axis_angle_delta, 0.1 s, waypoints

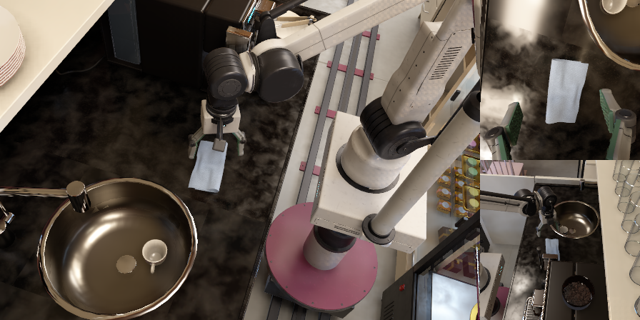R 439 236 1041, 0 0 -100, 90 43 0, 100. Base. Camera 307 820 1842, 7 -59 -81, -96 -27 11

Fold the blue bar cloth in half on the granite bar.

position: -0.1 0.0 0.2; rotation: 0.23 0.17 -0.96 0.8
base: 0.0 0.0 0.0
